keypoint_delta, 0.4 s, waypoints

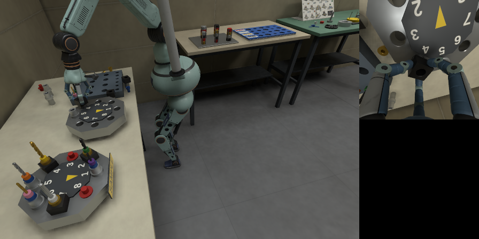R -487 469 748, -9 99 -13, -50 -16 -85, 36, tips 0 -22 145, 24 13 146, -25 14 146. Base. Camera 1437, -3 63 77, 100 5 0

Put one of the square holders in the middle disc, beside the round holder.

R501519500492498488507502513t500517492i471487484m530486484 B500500500
